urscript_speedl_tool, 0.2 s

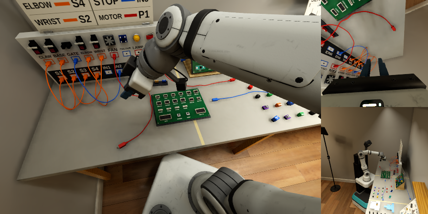R -101 297 258, -60 79 10, -16 1 -99, 22. Base. Head 21 56. Camera 498, 0 83 56, 100 0 0

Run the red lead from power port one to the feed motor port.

speedl(in_tool([0.018, 0.092, 0.021, -0.46, -0.04, -0.54]), a=5)
rq_move(204)
set_base([0.000, 0.000, 0.00])
set_head([0.00, 0.00])
